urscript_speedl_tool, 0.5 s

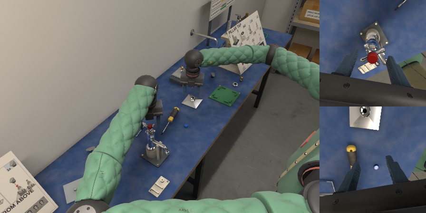R 136 813 962, 0 100 0, 98 0 -22, 54. L -67 760 698, 0 100 0, 99 0 13, 60. Base. Camera 965, -2 68 73, 100 3 0

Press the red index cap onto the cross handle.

speedl(in_tool([0.000, 0.000, 0.000, 0.00, 0.00, 0.00]), a=5) # right
rq_move(131) # right
speedl(in_tool([0.001, 0.000, -0.066, 0.00, 0.00, 0.00]), a=5) # left
rq_move(93) # left
set_base([0.000, 0.000, 0.000])
